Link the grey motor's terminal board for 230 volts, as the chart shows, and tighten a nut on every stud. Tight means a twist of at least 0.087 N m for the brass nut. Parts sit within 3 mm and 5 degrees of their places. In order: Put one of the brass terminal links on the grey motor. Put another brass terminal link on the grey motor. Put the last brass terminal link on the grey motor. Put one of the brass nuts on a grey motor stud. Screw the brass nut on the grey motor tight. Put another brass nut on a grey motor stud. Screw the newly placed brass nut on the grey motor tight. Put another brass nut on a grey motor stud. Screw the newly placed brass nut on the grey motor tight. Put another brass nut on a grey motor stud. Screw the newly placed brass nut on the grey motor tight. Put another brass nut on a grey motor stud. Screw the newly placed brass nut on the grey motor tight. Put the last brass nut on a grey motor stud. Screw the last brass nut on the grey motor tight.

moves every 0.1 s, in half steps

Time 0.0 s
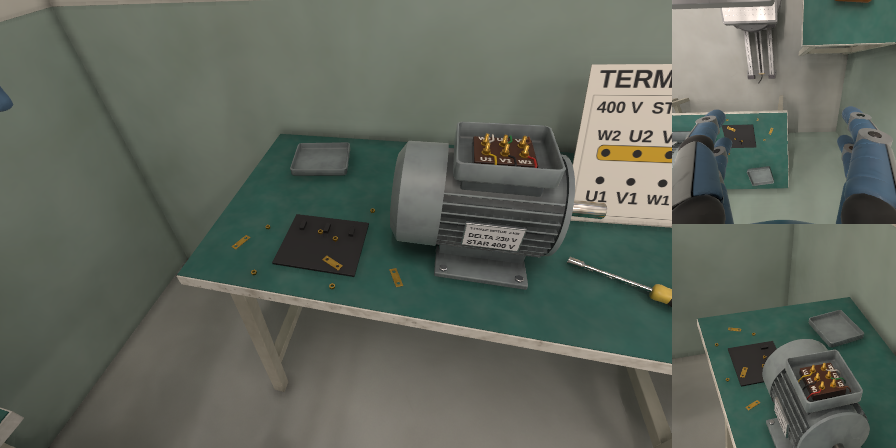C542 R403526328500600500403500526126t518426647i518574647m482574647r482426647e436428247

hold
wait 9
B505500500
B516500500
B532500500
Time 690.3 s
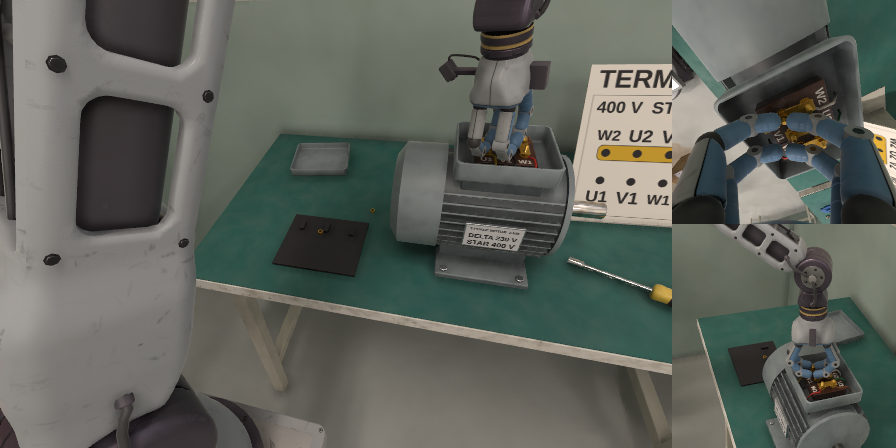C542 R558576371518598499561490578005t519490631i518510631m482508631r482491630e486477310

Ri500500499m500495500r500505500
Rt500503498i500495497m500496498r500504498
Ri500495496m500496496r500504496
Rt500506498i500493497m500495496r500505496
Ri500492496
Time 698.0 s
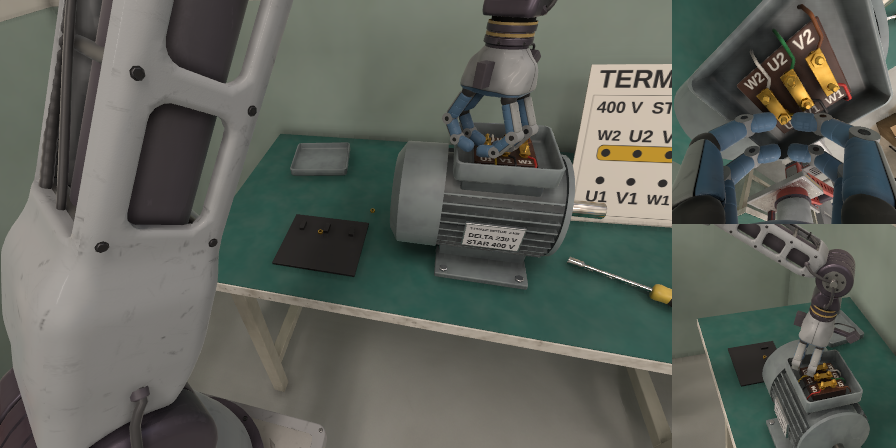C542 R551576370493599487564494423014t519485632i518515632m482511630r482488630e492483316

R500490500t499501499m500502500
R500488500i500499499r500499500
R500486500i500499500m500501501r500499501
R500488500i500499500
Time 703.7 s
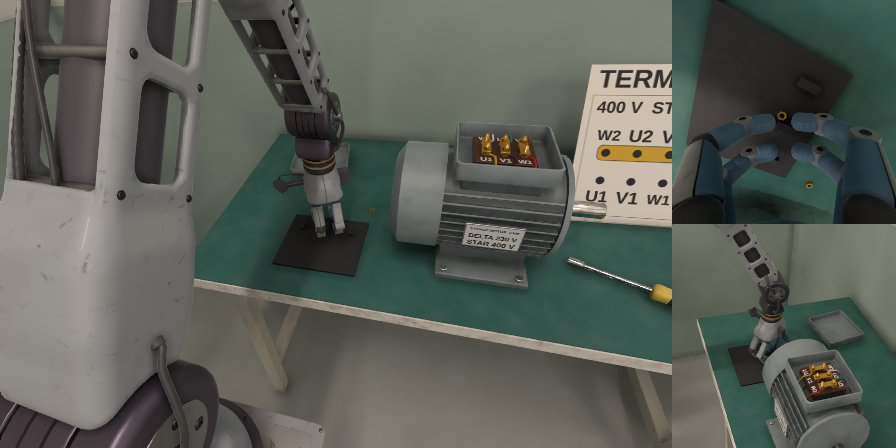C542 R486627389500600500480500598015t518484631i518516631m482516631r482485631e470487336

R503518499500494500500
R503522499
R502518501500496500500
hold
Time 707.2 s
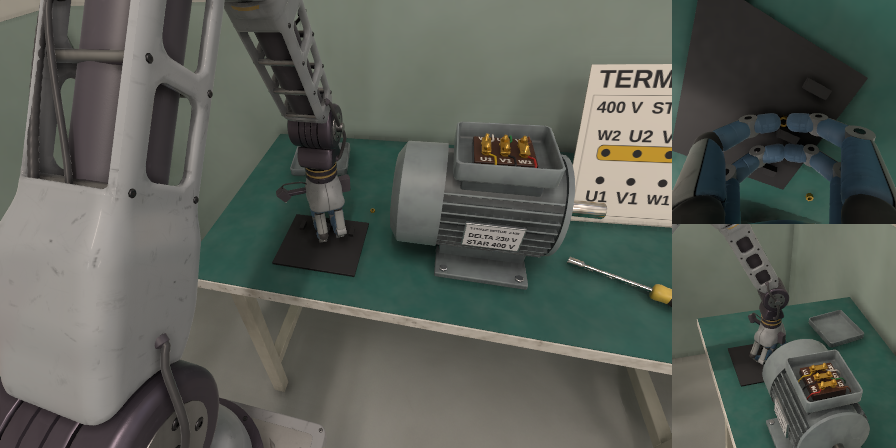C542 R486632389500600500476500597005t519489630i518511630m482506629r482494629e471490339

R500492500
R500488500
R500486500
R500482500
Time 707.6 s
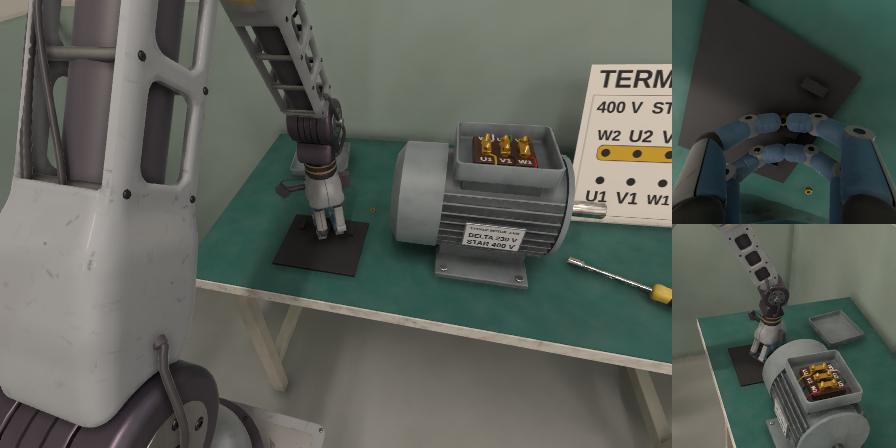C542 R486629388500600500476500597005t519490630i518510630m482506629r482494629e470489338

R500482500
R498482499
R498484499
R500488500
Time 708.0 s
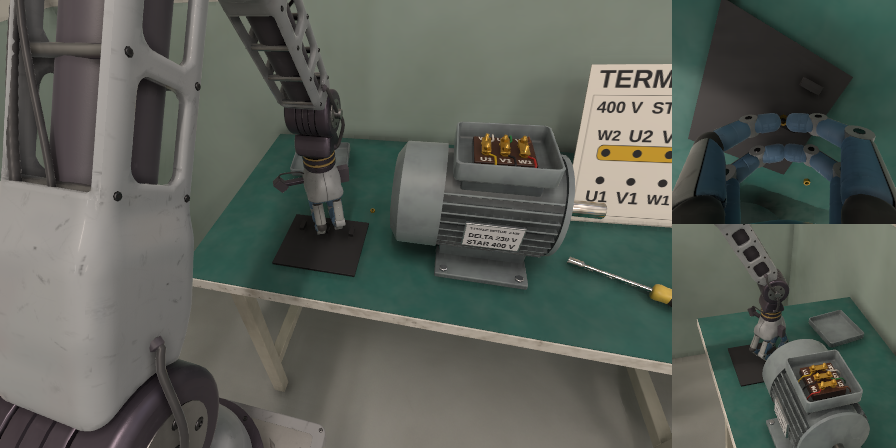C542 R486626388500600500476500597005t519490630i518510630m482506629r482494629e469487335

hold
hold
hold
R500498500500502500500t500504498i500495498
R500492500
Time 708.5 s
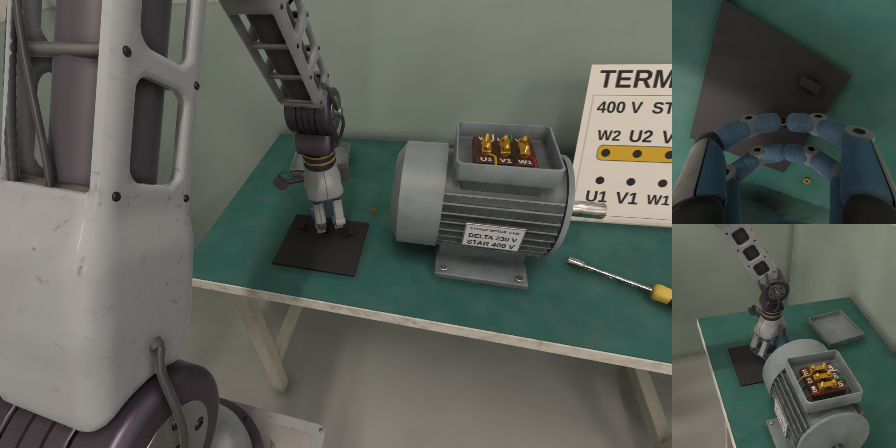C542 R486625388500600500477500597005t519490630i518510630m482506629r482494629e469486335

R500486500500502500500
R500484500500504500500
R500480500500506500500
R500474500500506500500
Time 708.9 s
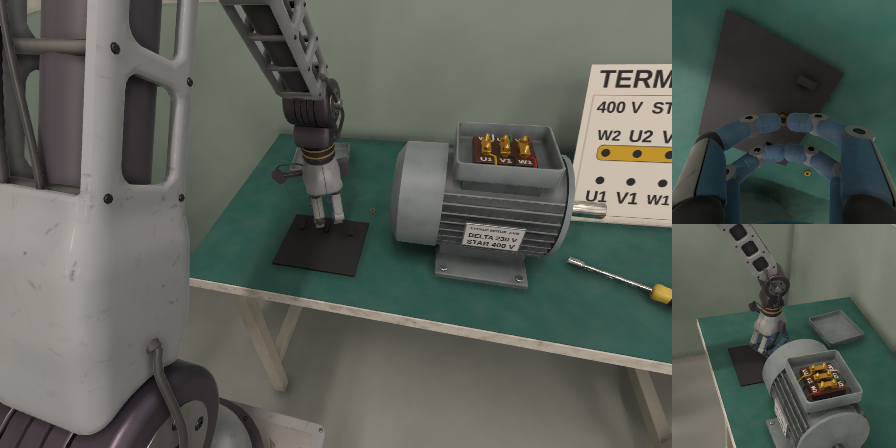C542 R486621388500600500480500598005t519490630i518511630m482506629r482494629e469485333

R500470500500506500500
R502468501500506500500
R502464501500508500500
R502464501500508500500
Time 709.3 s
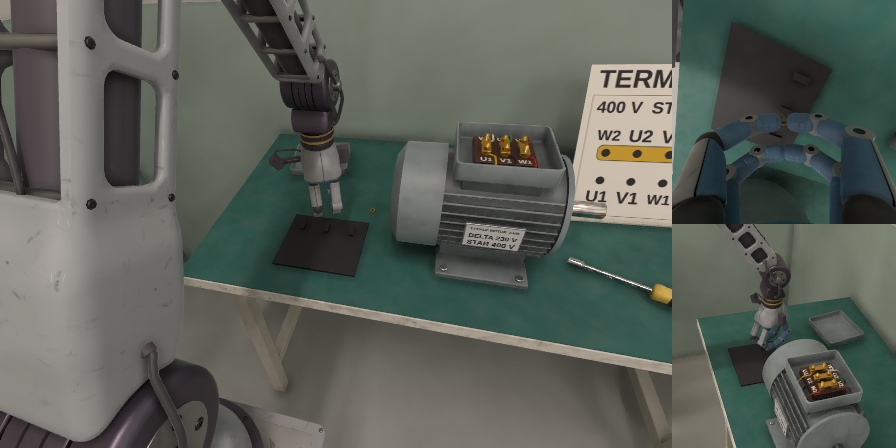C542 R487614388500600500485500599005t519490630i518511630m482506629r482494629e467481328

R503464499500508500500
R504464497500508500500
R504464497499508502500
R504464500499508502500
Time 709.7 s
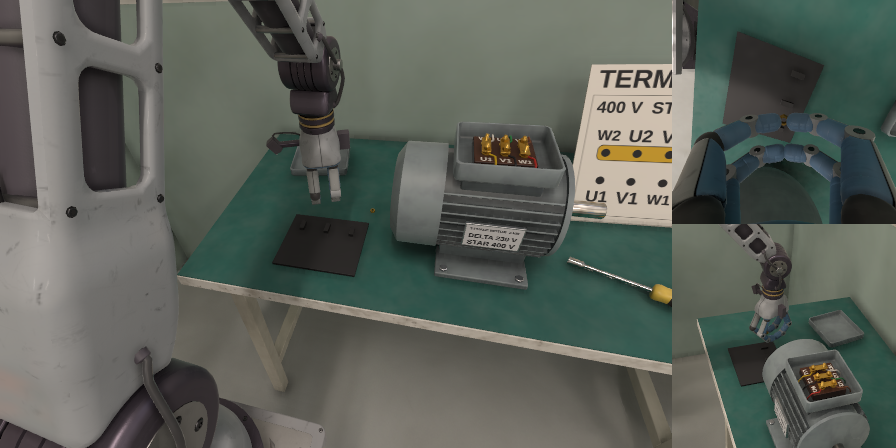C542 R487606388499600500491500600005t519490630i518511630m482506629r482494629e466478323

R504466500500508500500
R505466498500508500500
R505468498500508500500
R507466499500508500500
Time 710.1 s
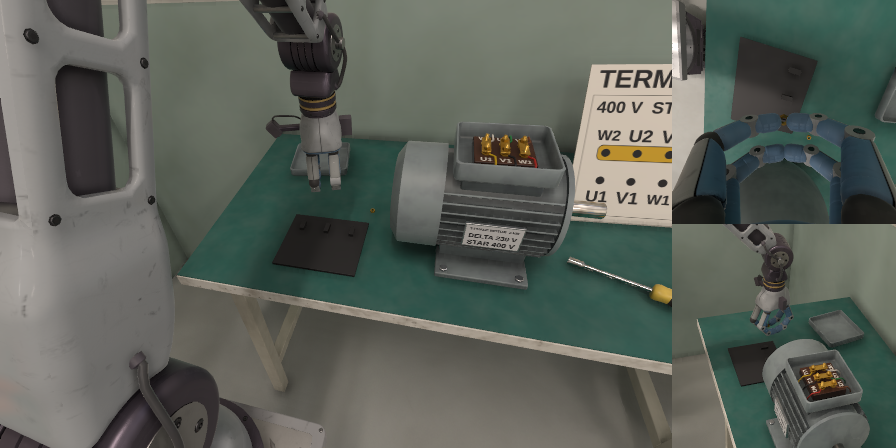C542 R488599388500600500497500600005t519490630i518511630m482506629r482494629e465476319

R507466499500506500500
R507466499500506500500
R508466498500508500500
R509466496498508499500
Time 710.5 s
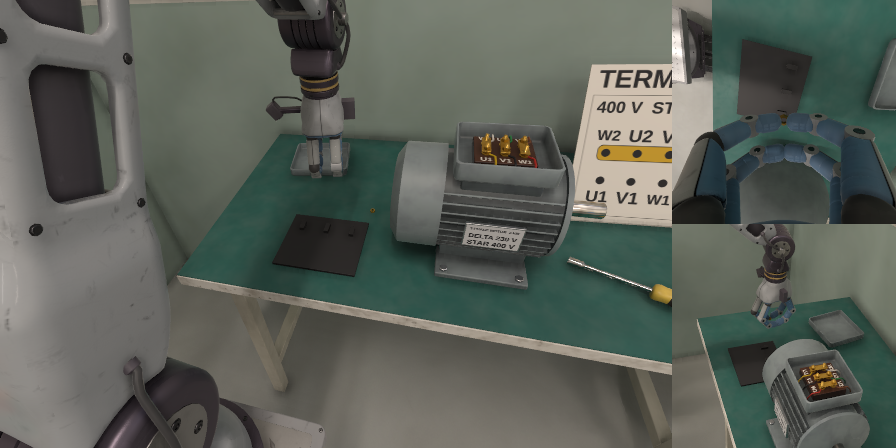C542 R490591387500600500503500600005t519490630i518511630m482506629r482494629e464474315

R510468498498508499500
R510468498500508500500
R512468495500508500500
R514470496500508500500
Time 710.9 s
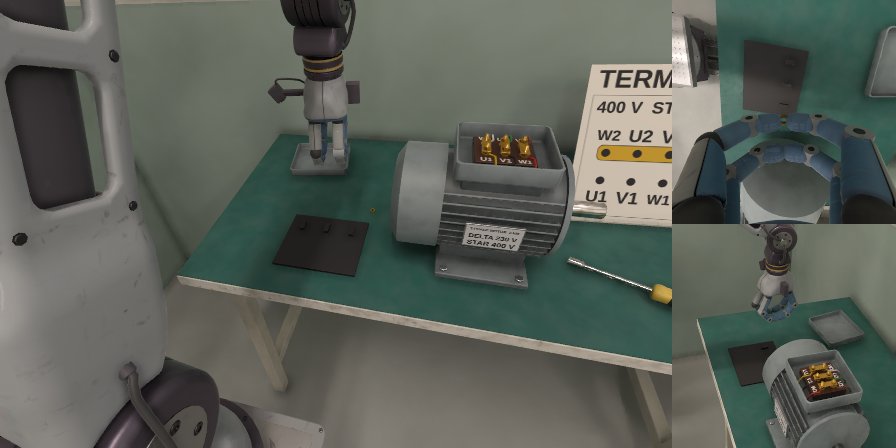C542 R493584387500600500509500600005t519490630i518511630m482506629r482494629e464473311

R517470498500508500500
R518470496500508500500
R519472494500508500500
R523474494500508500500
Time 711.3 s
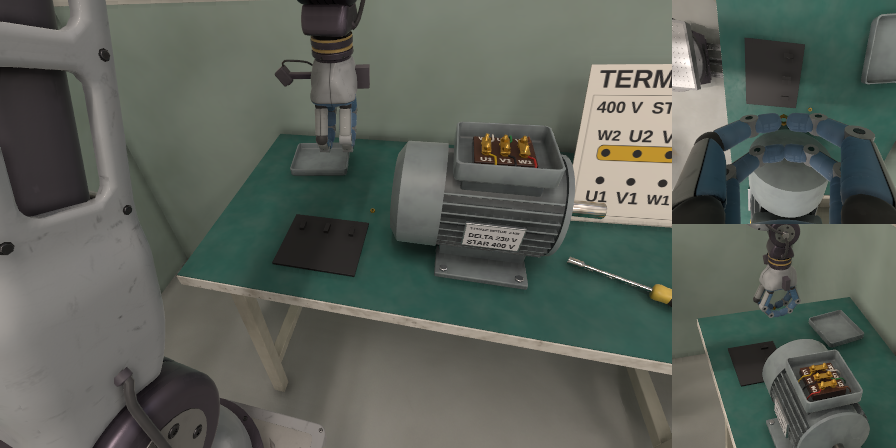C542 R497578386500600500515500599005t519490630i518511630m482506629r482494629e464472309

R525476495500508500500
R526478494500508500500
R527478492500508500500
R529480493500506500500
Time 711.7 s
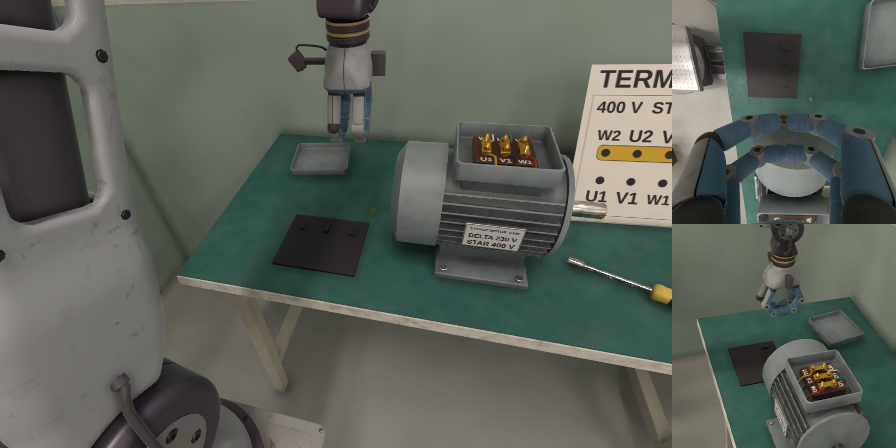C542 R502573384500600501520500598005t519490630i518511630m482506629r482494629e465471307

R529484493498506499500
R532486492498508499500
R532486492500508500500
R532488492500508500500
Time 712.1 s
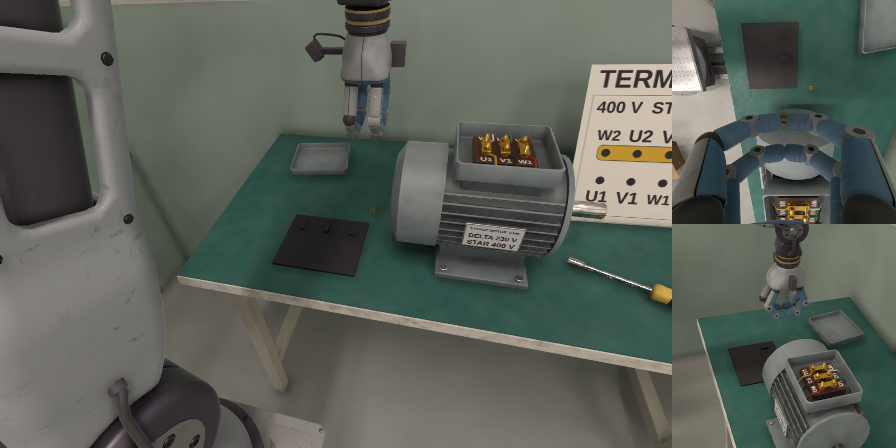C542 R509570383500600500526500597005t519490630i518511630m482506629r482494629e467471306

R520494497
hold
R500500500
hold
R501500498
R511498497500504500500
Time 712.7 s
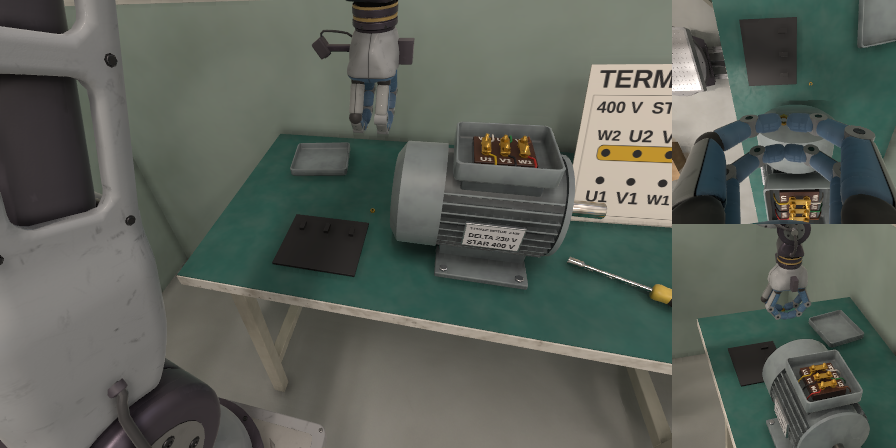C542 R511569382500600500527500596005t519490630i518511630m482506629r482494629e468471306

R523494494500508500500
R532490492500508500500
R532490492500508500500
R532490492500508500500
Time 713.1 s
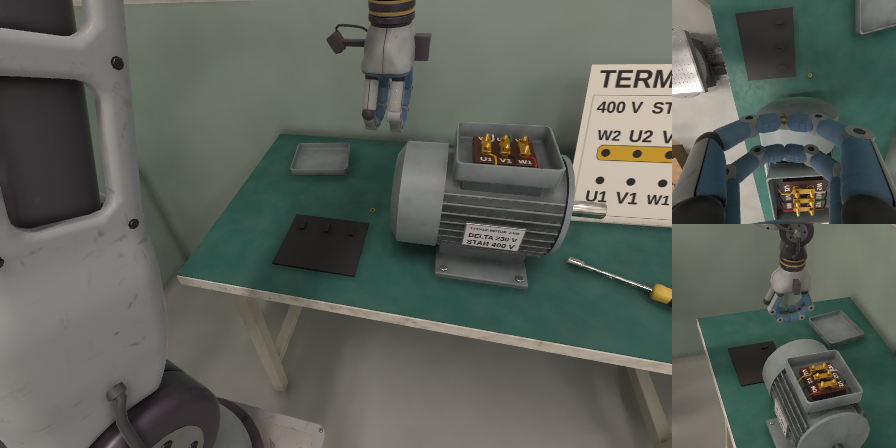C542 R517567381500600500532500595005t519490630i518511630m482506629r482494629e470472306

R534490491500508500500
R535490489500508500500
R534492491500508500500
R534492491500508500500
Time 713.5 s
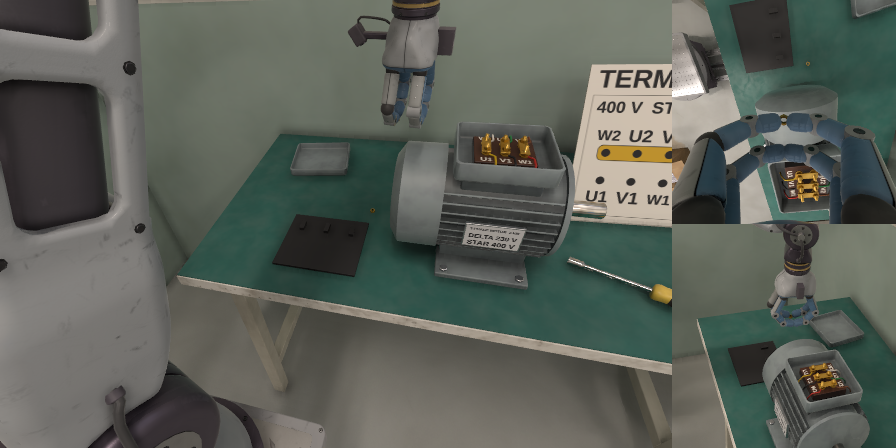C542 R524565379499600500538500593005t519490630i518511630m482506629r482494629e473472306

R535492494500506500500
R535494494499506497500
R533496493498508499500
R532496490500508500500
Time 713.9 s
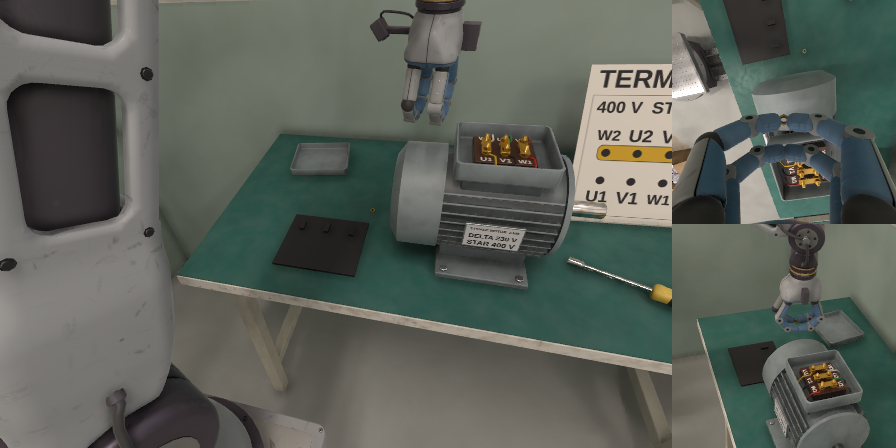C542 R531564377500600500543500590005t519490630i518511630m482506629r482494629e476473307

R535496489500508500500
R534496491501508498500
R534500491500508500500
R534502491500508500500
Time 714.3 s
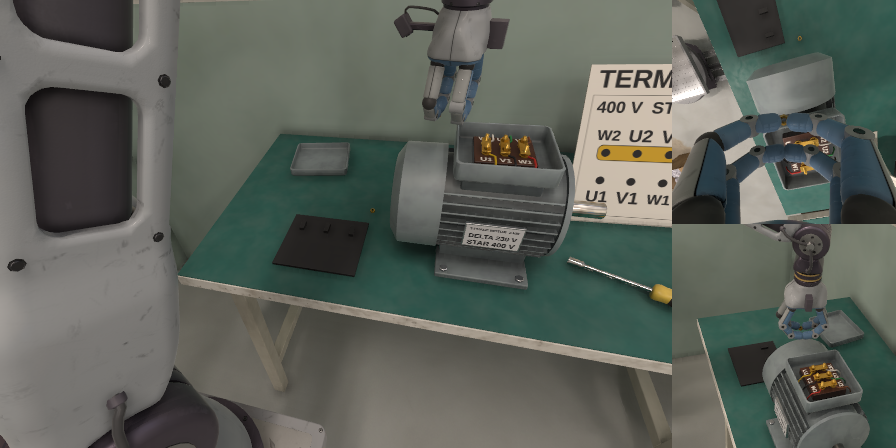C542 R539563375500600500548500588005t519490630i518511630m482506629r482494629e479474307

R536502492500508500500
R534500491500508500500
R532502490500508500500
R534502491501508498500
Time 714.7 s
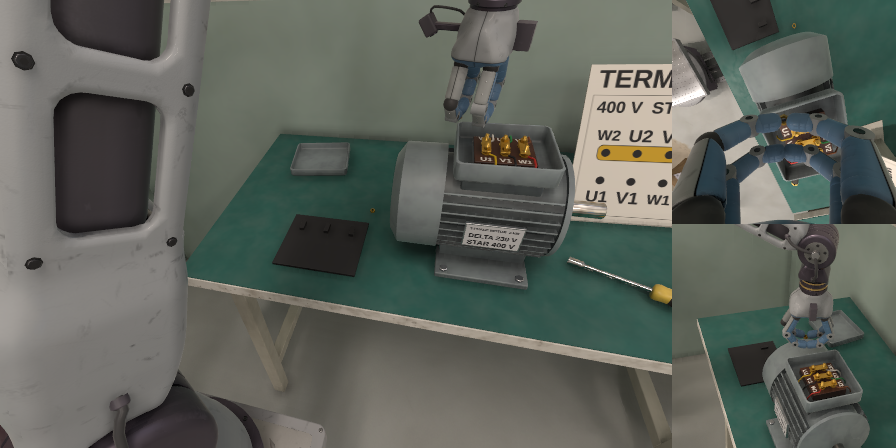C542 R546564373499600500553500585005t519490630i518511630m482506629r482494629e483476308

R533500493501508498500
R533500493500508500500
R534502491500508500500
R535504489498508499500
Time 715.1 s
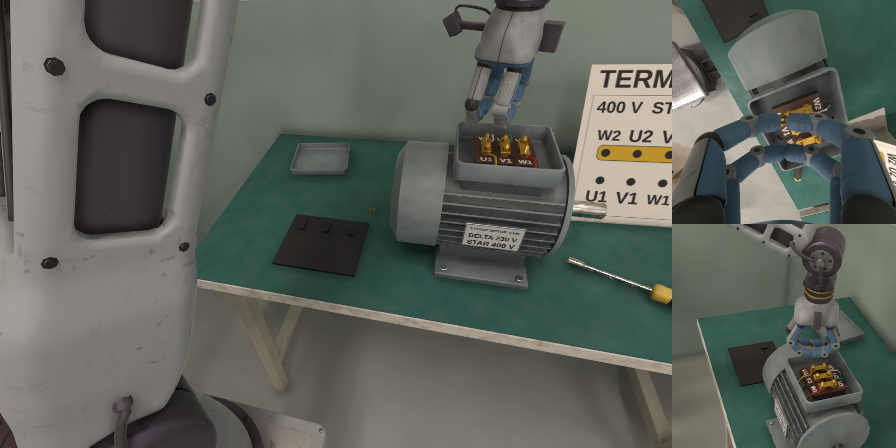C542 R554564371500600500558500581005t519490630i518511630m482506629r482494629e487478309

R535502489498508499500
R534500491500506500500
R533500493500506500500
R534502491500508500500
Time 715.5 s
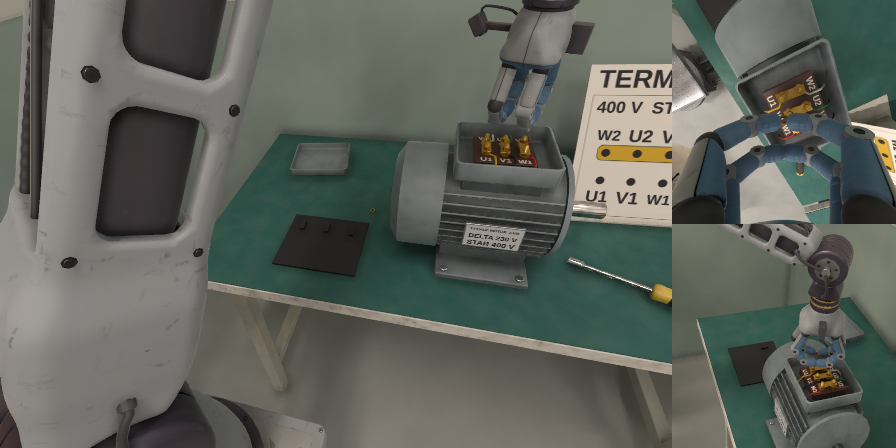C542 R561564369500600500563500578004t519490630i518511630m482506629r482494629e491480309

R533504493500508500500
R532508492500508500500
R532510492500508500500
R527514492501508498500
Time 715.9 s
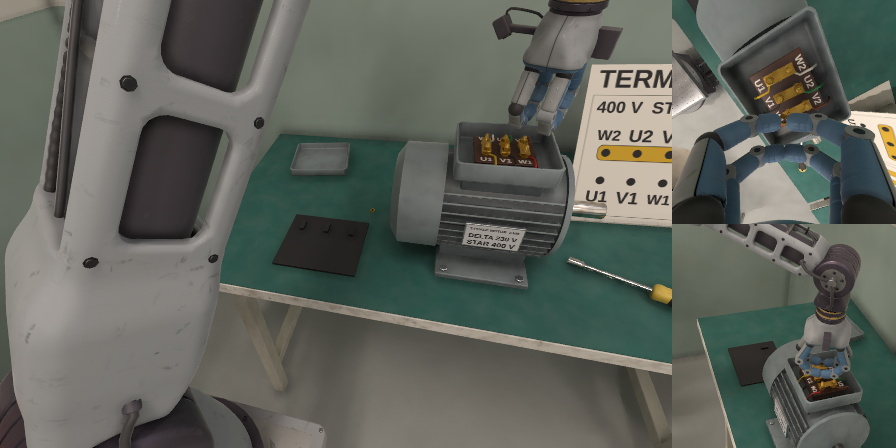C542 R568566368499600500567500574004t519490630i518511630m482506629r482494629e496483310

R521518495501506498500
R514518496500504500500
R510516498500504500500
R505512498
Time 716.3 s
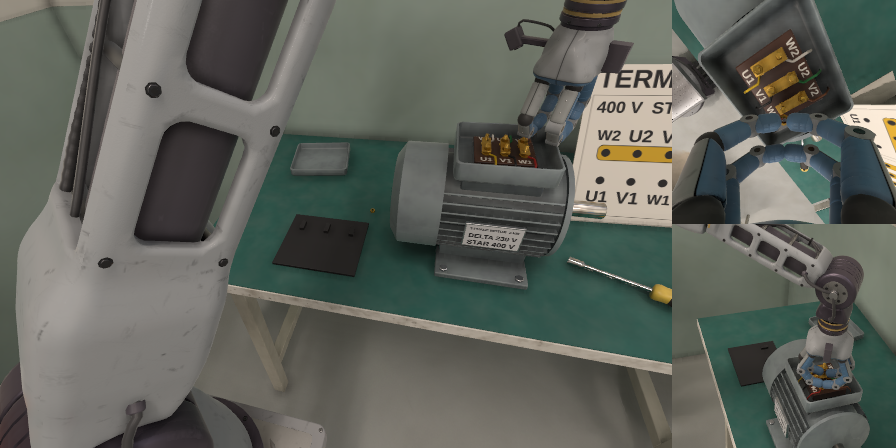C542 R572569367500600500570500571004t519490630i518511630m482506629r482494629e499484311

R503510499500502500500
hold
hold
hold
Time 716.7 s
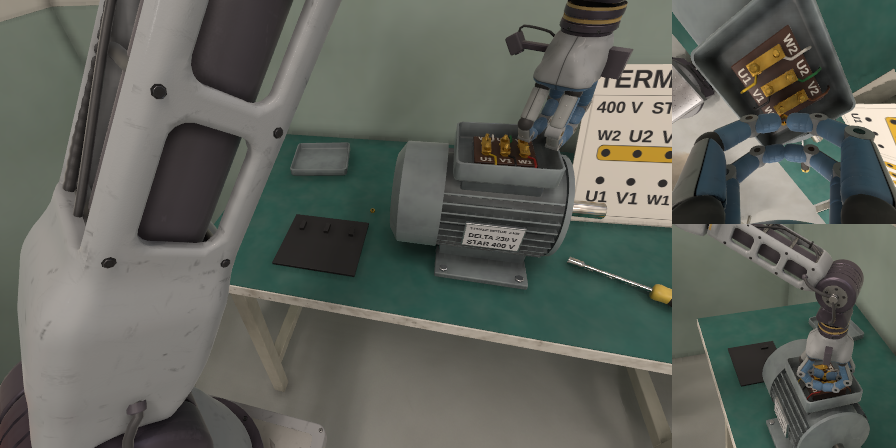C542 R572571367500600500571500571004t519490630i518511630m482506629r482494629e499485311

R497502501
R496506500
R497508501
R497508501
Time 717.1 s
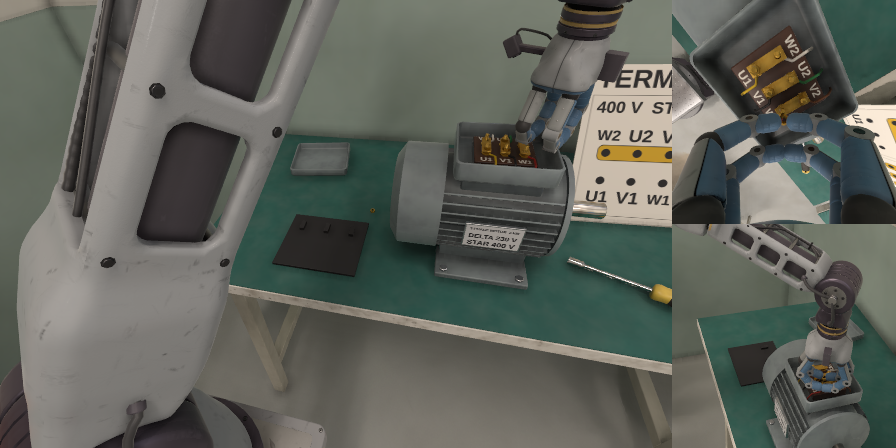C542 R571572367500600500571500571004t519490630i518511630m482506629r482494629e499484311

R497508501
R498506499
R501506498
hold
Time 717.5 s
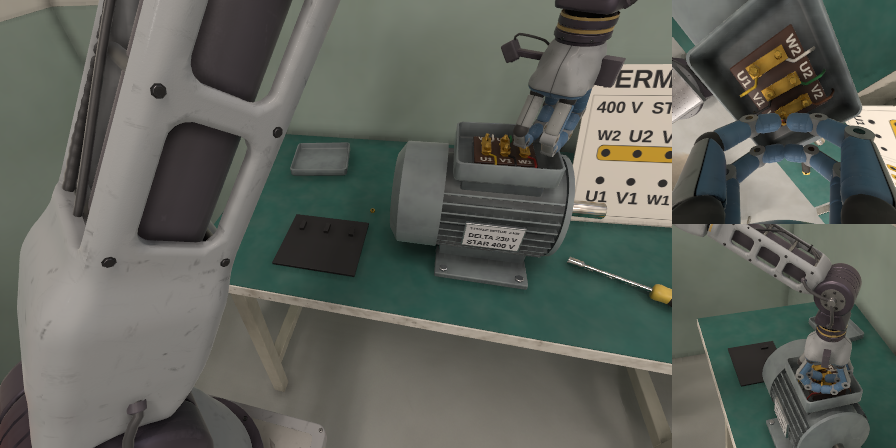C542 R571573367500600500571500571004t519490630i518511630m482506629r482494629e499484311

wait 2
R500500500
R500502500
hold
R498504499
hold
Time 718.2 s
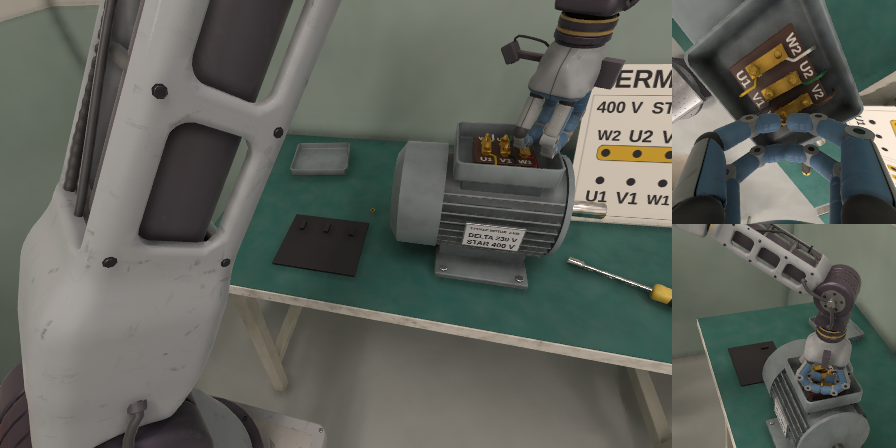C542 R571574366500600500571500571004t519490630i518511630m482506629r482494629e499485311

R500502500
hold
R499504502
R499504502
hold
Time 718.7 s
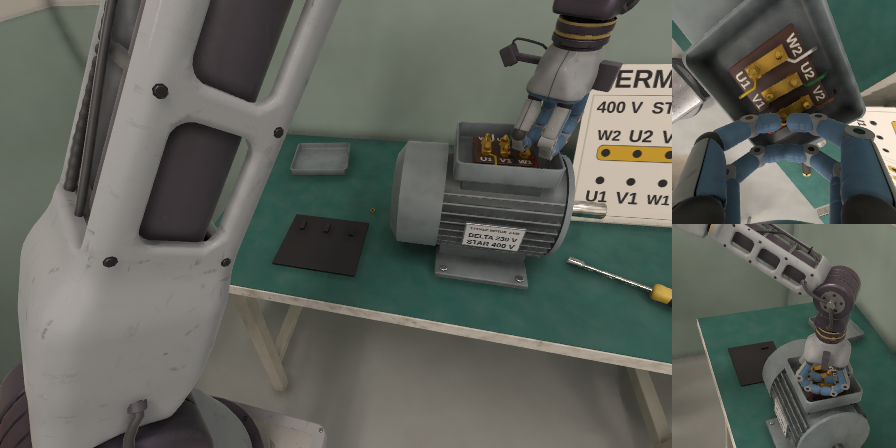C542 R571575367500600500571500571004t519490630i518511630m482506629r482494629e499485312

R500502500
R500504500
hold
R500502500
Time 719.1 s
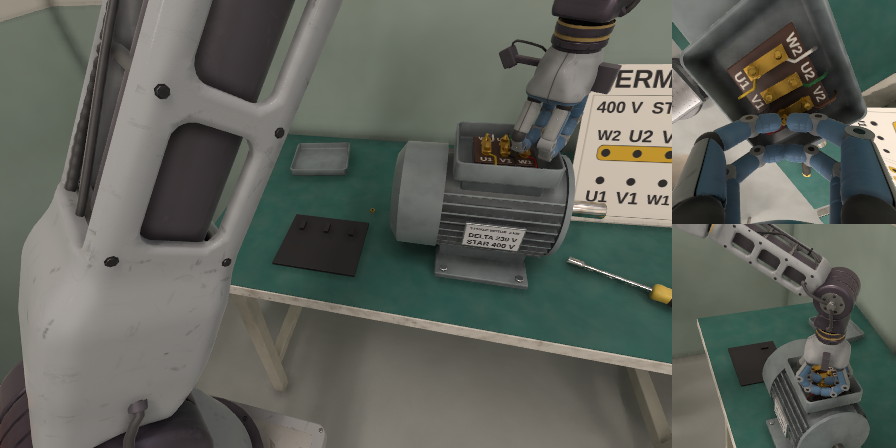C542 R571575367500600500571500571004t519490630i518511630m482506629r482494629e499485312

R500502500
hold
R500502500
R500504500
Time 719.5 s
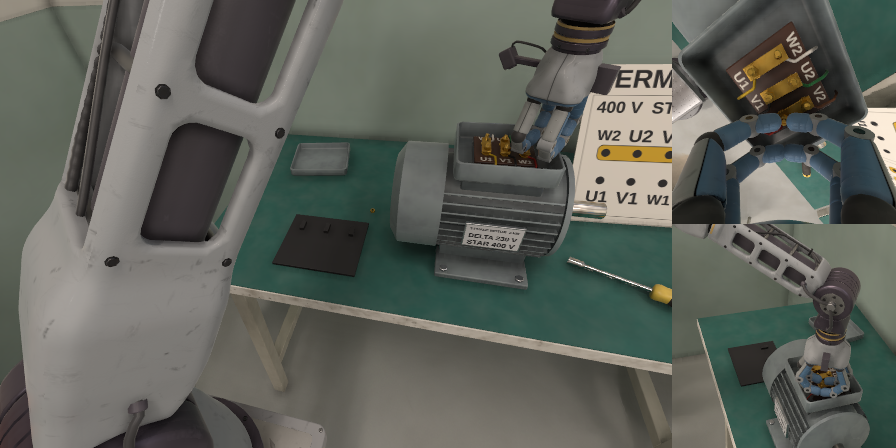C542 R571576367500600500571500571004t519490630i518511630m482506629r482494629e499485312

hold
R500500500
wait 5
R500500500500502500500
R498500499500510500500
R499500497500518500500
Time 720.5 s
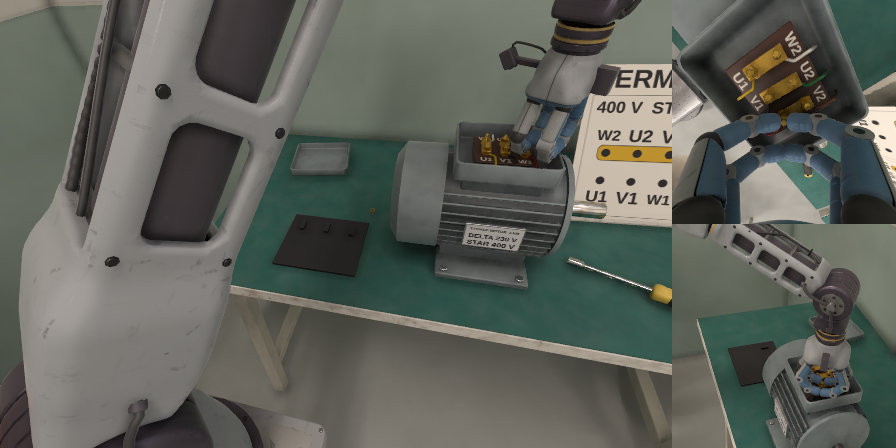C542 R571576367500600500573500568005t519490630i518511630m482506629r482494629e499485312

R497500496500528500500
R496500495500536500500
R495500497500538500500
R496500495500536500500t500504497i501495498
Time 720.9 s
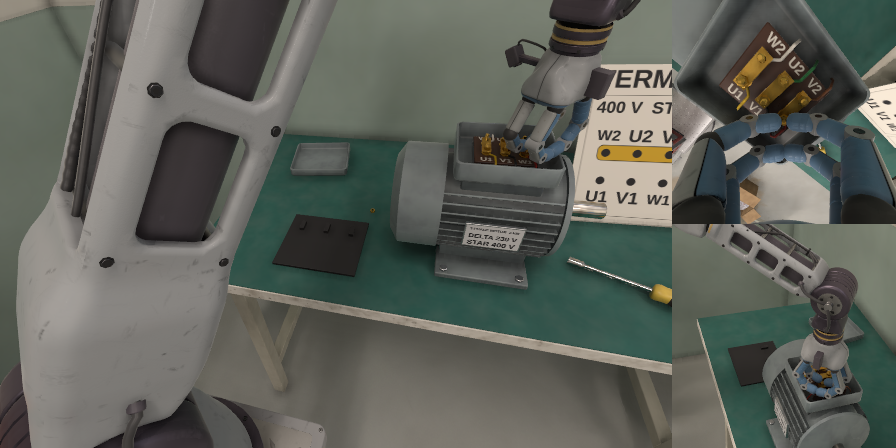C542 R570576366500600500587500549004t519490630i518511630m482506629r482494629e499484311

R496500495497536501500
R496500495496538503500
R495502497495536504500
R496502500494536508500
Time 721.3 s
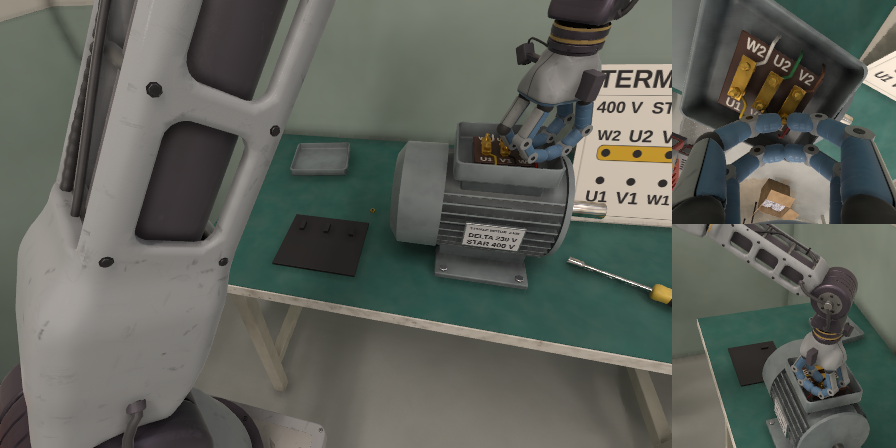C542 R569576365498600498597502524005t519490630i518511631m482506629r482494629e499484311

R496502500492534511500
R497502501492534514500
R497502501494534515500
R497502501494534515500
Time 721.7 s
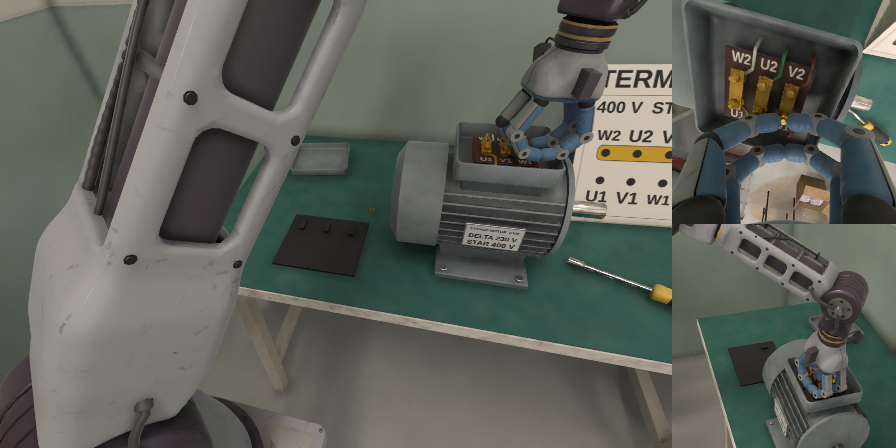C542 R568575365488599495599512498005t519490630i518510630m482506629r482494629e503488314

R496502503493534512500
R496502503494534511500
R495502502494536508500
R495502502495536504500
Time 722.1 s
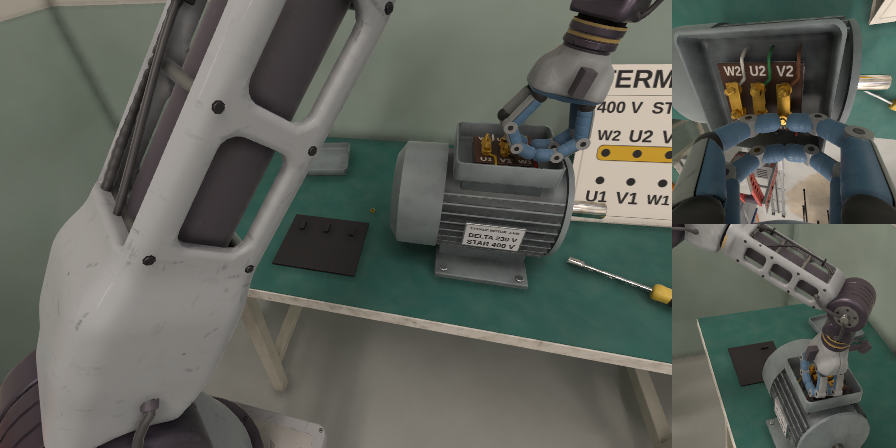C542 R567575365479598495594519471005t519490630i518510630m482506629r482494629e506490315

R495502502496536503500
R495502502496538503500
R496502503496538503500
R495502504497538501500
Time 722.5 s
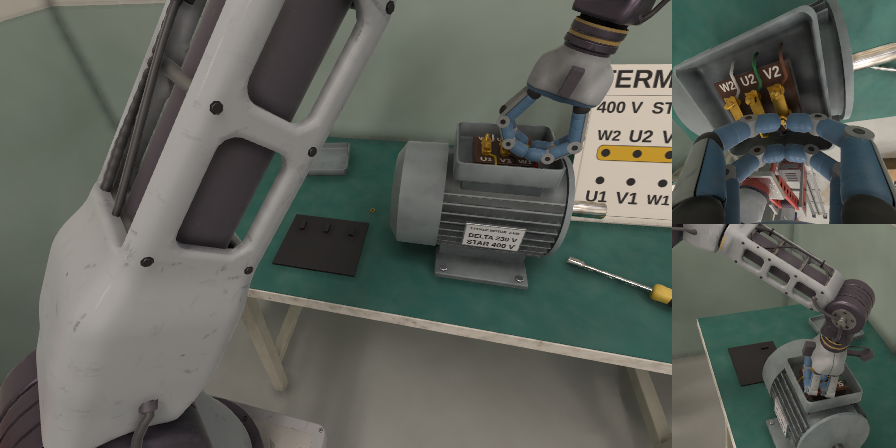C542 R565575366476597499582519446005t519490630i518510630m482506629r482494629e506490314

R495502504500536500500
R495502504500536500500
R495502504500538500500
R495502504500538500500
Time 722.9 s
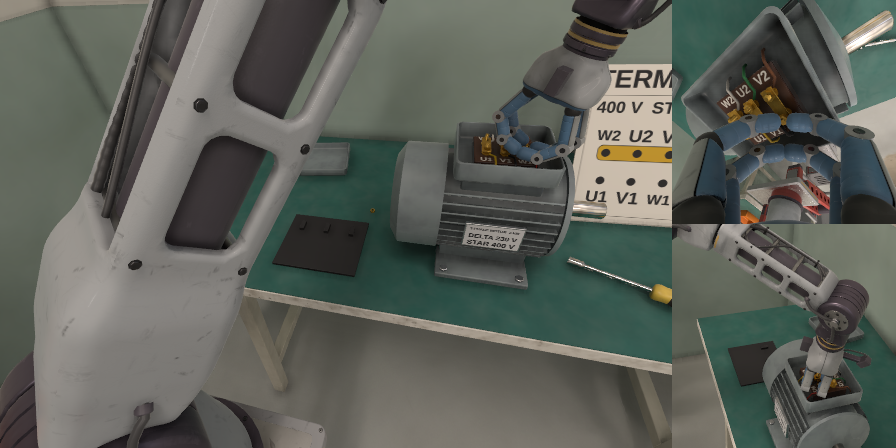C542 R565575367477597505564519425005t519490630i518510630m482506629r482494629e504488312

R495502504500536500500
R497502505500536500500
R497502505500538500500
R497502505500536500500
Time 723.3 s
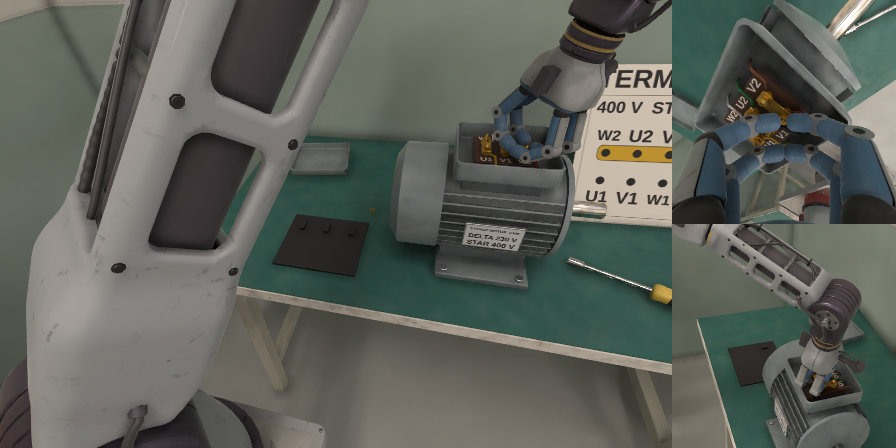C542 R564575368480597511541519411005t519490630i518511630m482506629r482494629e502486310

R498502504500530500500
R498502504500524500500
R499502502499514502500
hold
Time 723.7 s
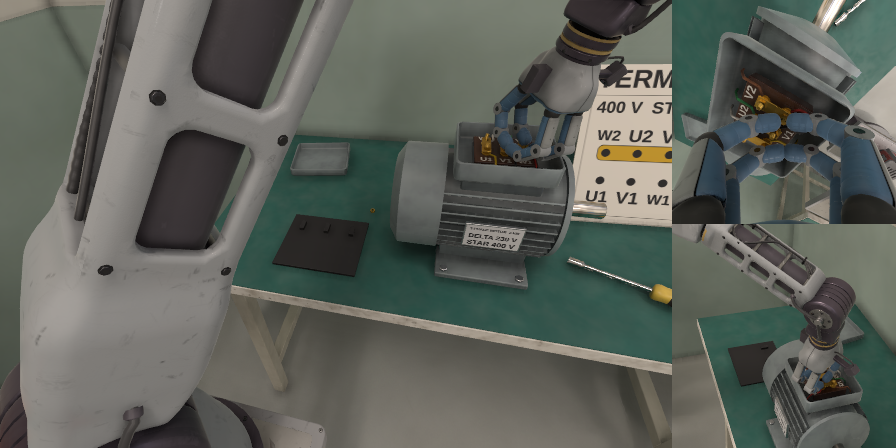C542 R564575369482597515524519405005t519490630i518511630m482506629r482494629e501485309

R500502500500500500500
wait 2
Rt500503498i501497500m500497499r500503499
Rt500501500i500499500m500499500r500501500
Rt500499500i500501500m500501500r500499500
hold
Rt500498500
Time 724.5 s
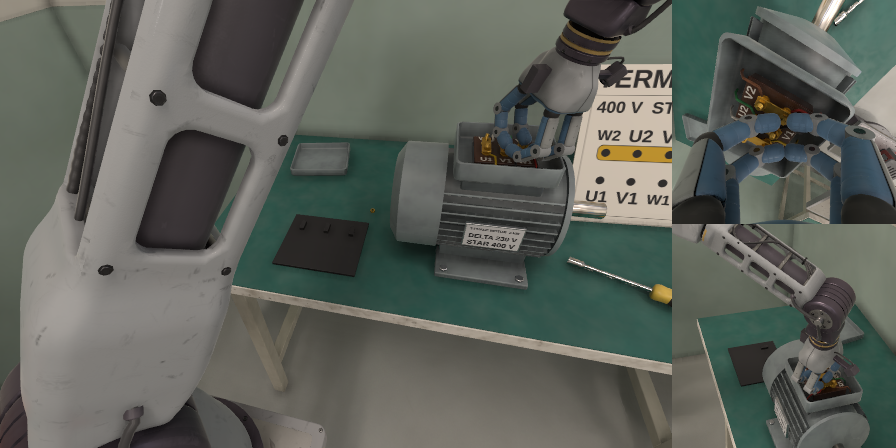C542 R564575369482597515524519405006t519489630i518511630m482507630r482493630e501485309

Ri500502500m500501500r500499500
Rt500496500i500503500m500503500r500497500
Rt500498500m500504500r500496500
Rm500505500r500495500
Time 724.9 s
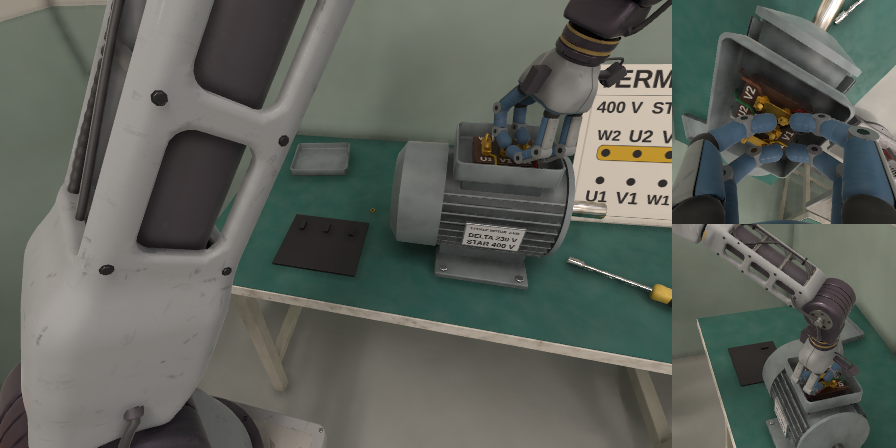C542 R564576369482597515524519405012t519486630i518514630m482510630r482490630e501485309

hold
Rm500503501r500497501
R500496500500494500500
R501492498500484500500
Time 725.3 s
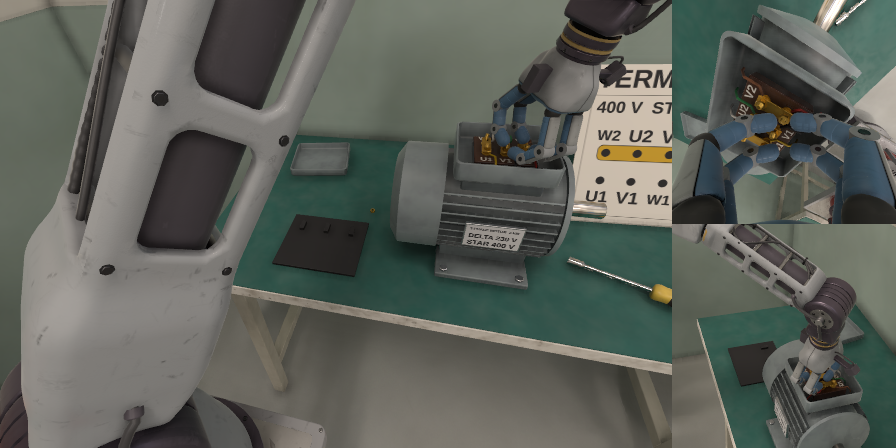C542 R563575369481597514527519406012t519486630i518514630m482514630r482486630e501485309

R504494493500460500500
R506498489500436500500
R509502491500418500500
R511502492500406500500
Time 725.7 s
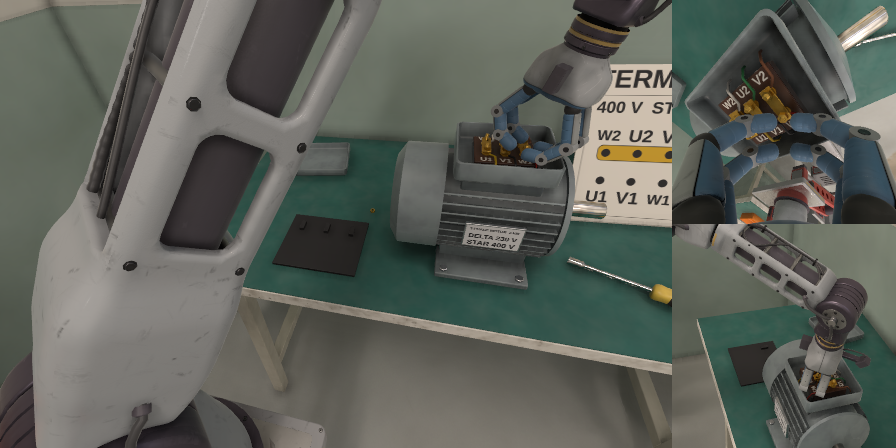C542 R565575366477597503569519430012t519486630i518514630m482514631r482486631e504488311

R513500493500402500500
R512500495500400500500
R513502498499400497500
R513502500499402493500
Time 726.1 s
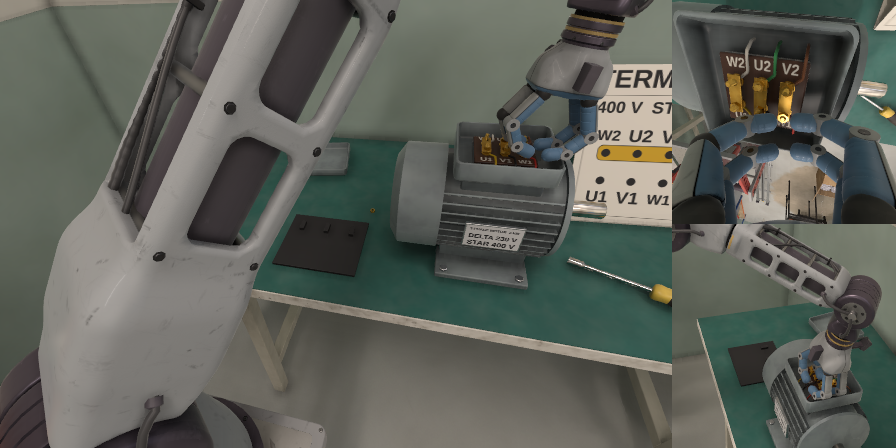C542 R568575365482598487598518496012t519486630i518514630m482514631r482486631e506492316

R512498502502406479500
R510498503509410466500
R507496504516410466500
R509500505518408471500
